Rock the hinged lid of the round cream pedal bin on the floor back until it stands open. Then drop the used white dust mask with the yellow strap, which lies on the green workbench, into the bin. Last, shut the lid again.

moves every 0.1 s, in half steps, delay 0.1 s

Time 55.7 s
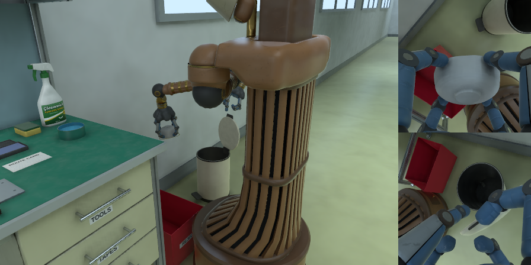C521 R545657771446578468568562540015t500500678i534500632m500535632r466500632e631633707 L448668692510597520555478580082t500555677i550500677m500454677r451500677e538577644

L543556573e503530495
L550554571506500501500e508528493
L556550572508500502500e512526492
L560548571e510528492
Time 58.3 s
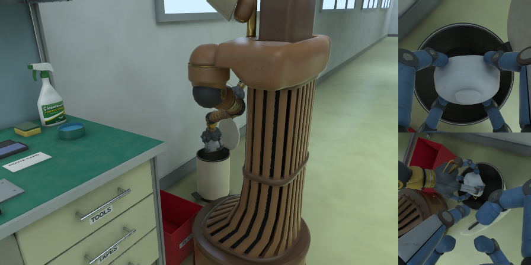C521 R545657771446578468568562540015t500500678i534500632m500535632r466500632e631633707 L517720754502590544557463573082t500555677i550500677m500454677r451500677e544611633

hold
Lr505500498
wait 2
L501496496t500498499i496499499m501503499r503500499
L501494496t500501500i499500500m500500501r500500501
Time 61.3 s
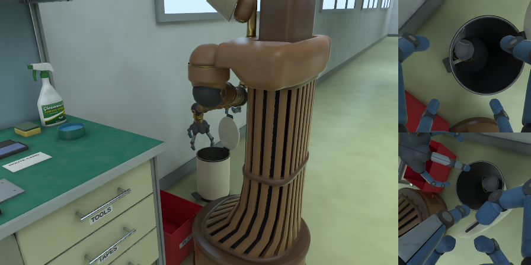C521 R545665770446578468567562540015t500500678i534500632m500535632r466500632e630638703 L493701740507594534556468576156t500588679i587500679m500413679r412500679e546595638

R460528469503500495500 L429452443491500496500
R443516463507500489500e484514498 L427454441493500496500
R431512460510500484500e482506506 L425456442492500498500
R426516457513500478500m500500501e474504515 L421458439
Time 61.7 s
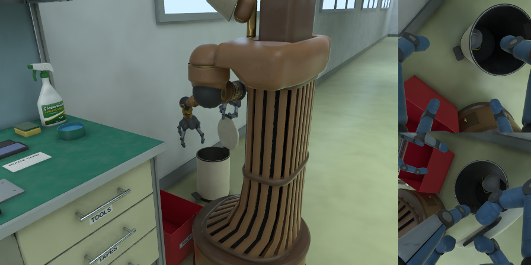C521 R537671765450581470570559541015t500500678i534500632m500535631r466500632e628641702 L480692729509595529556471578156t500588679i587500679m500413679r412500679e545591639

R420524454516500473500e465504519 L418460435494500499500
R419534449519500471500e458502523 L423462434
R420542447519500469500m500499501e451502528 L427462433494500499500
R423552448519500469500e444502531 L432462429
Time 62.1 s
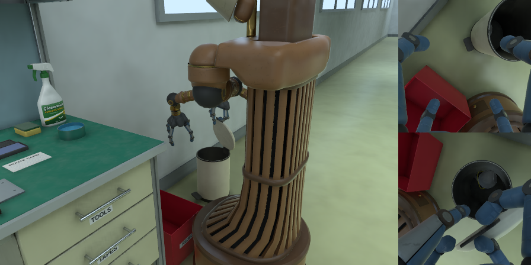C521 R521678755467592480579539547015t500500678i534500632m500535632r466500632e621642706 L462684715510596527556472578156t500588679i587500679m500413679r412500679e540586642

R428560453519500469500 L434460430496500499500
R435566459519500469500m499500500 L436458428496500499500e469478511
R438574464519500469500 L439456423494500501500e471480510
R446580467519500469500m500500499 L442458419e474482508
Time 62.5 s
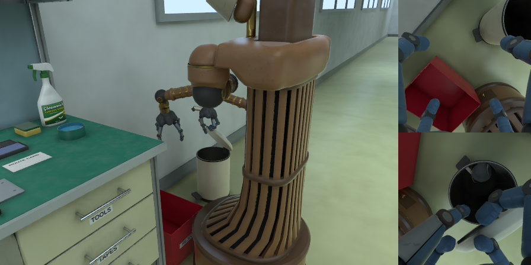C521 R505692746490599494586512550014t500500678i534500632m500534633r466500632e607642713 L448675700510596524556474579156t500588679i587500679m500413679r412500679e534582644

R454582469521498470500 L444460418496500501500e472484508
R459580470519498471500 L445460416494500501500
R462576475518500473500 L449458417
R468572479515500477500e420506501 L451458417496500501500
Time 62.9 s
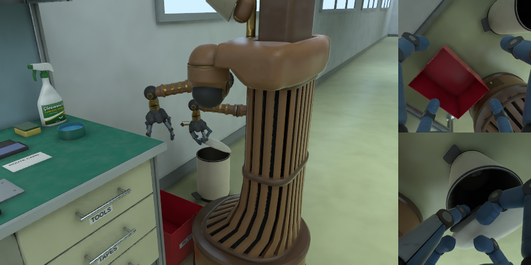C521 R494712739516598509584481550015t500500678i534500632m500534632r466500632e583644716 L434665680510597521556477580156t500588679i587500679m500413679r412500679e528578646

R476568480515500481500t500501500e429504498 L449456415494500501500
R483560486511500486500 L453460418494500501500
R488552489506500493500t500501500 L453466426e456490506
R493542494502498498500 L464474443496500501500e466490505
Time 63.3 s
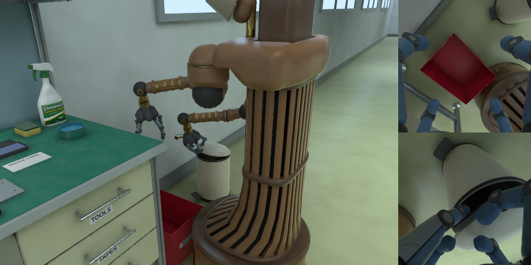C521 R490726736529594517581466548015t500500679i534500632m500534632r466500632e572645716 L424657664509598519556480580156t500588679i587500679m500413679r412500679e522576647

R495538497502498500500 L474480459
R497534497 L487486477
R497534497
R486520491
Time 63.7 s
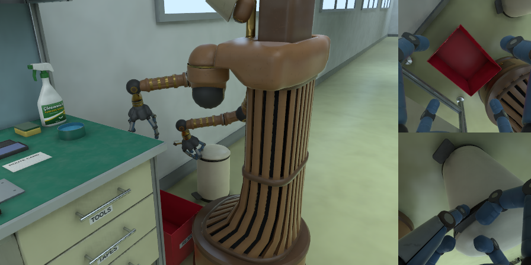C521 R489735736531593518580464548015t500499679i534500632m500534632r466500632e568647713 L418653654508598517556481581156t500588679i587500679m500413679r412500679e516574648

R466504478e464498496
R457480474500500502500e463492502
R459458474499500504500e474490505
R475434482496500507500e502488511
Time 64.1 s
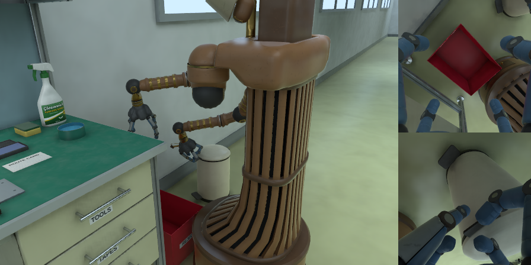C521 R481735731530594518581465548014t500500679i534500632m500534632r466500632e561646712 L418653654508598517556482581156t500588679i587500679m500413679r412500679e516574648

R495412497493500511500e527486518
R508398510493500513500e540484523
R513396517491500512500e539480525
R518396522492502510500e539478525
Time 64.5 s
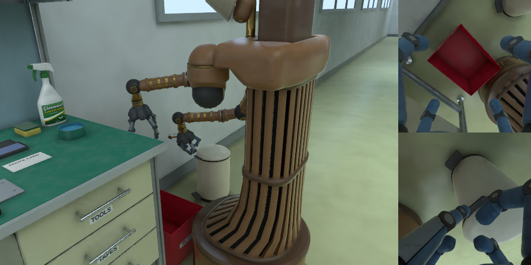C521 R479719731523596515583473549014t500500679i534500632m500534632r466500632e567644715 L418653654508598517556482581156t500588679i587500679m500413679r412500679e516574648

R523396526492502510500e540476523
R525398528492500510500e538476521
R525406528492500510500e536470524
R520424523494500509500e531456536
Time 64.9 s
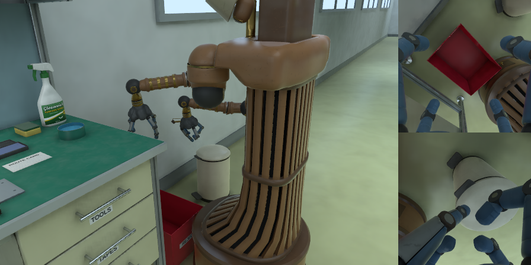C521 R483697736513599509585484550014t500500679i534500632m500534632r466500632e577639720 L418653654508598517556482581156t500588679i587500679m500413679r412500679e516574648

R515444518495500505500e524448540
R508466508e512460527
Re504482511
R500496500
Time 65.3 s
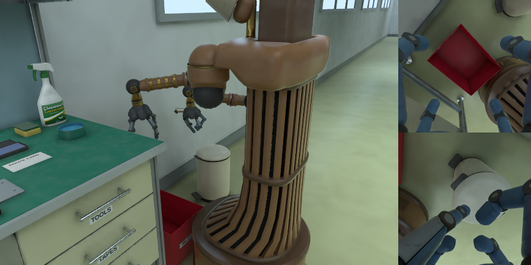C521 R486684740509599506585490551014t500500679i534500632m500534632r466500632e582630727 L418653654508598517556482581156t500588679i587500679m500413679r412500679e516574648

hold
hold
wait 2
L501500496
hold
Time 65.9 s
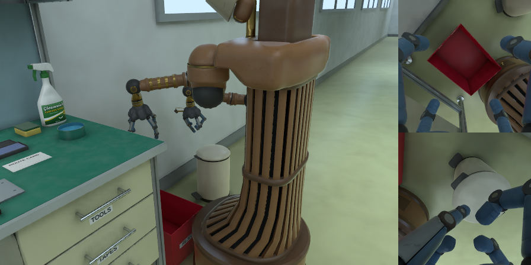C521 R486684740509599505585490551014t500500679i534500632m500534632r466500632e582630728 L418653654508598517556482581156t500588679i587500679m500413679r412500679e516574648

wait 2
Rt500492503i501500506m500502506r498500506
Rt500464511i513500527m500514528r486500528
Rt500425510i543500545m500544545r457500545
Rt500411501i564500540m500564540r436500540
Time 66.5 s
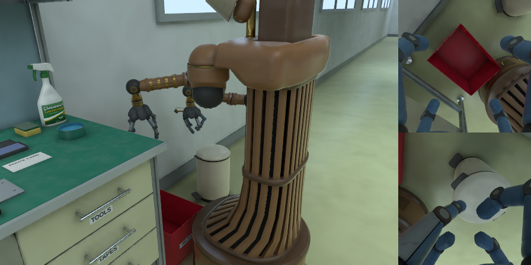C521 R486684740509599505585490551040t500480686i540500649m500540649r460500649e582630728 L418653654508598517556482581156t500588679i587500679m500413679r412500679e516574648

Rt500429491i561500520m500561520r439500520
hold
Rt500481493i517500498m500517498r483500498
Rm500506499r494500499
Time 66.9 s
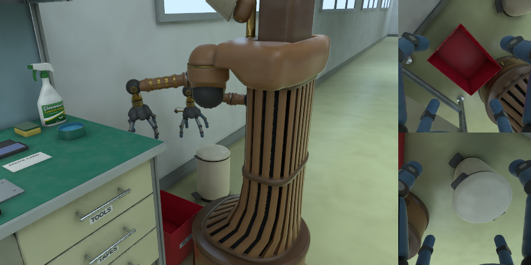C521 R486684740509599505585490551189t500397681i606500680m500606679r394500680e582630728 L418653654508598517556482581156t500588679i587500679m500413679r412500679e516574648

Rt500495498
hold
hold
hold
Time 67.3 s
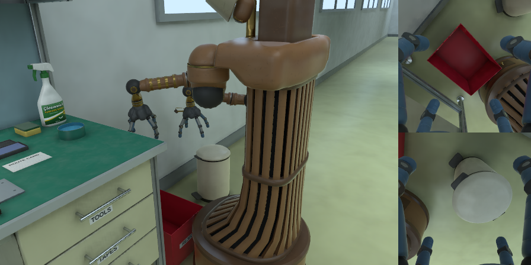C521 R486684740509599505585490551195t500390679i610500679m500610679r390500679e582630728 L418653654508598517556482581156t500588679i587500679m500413679r412500679e516574648

hold
hold
hold
hold
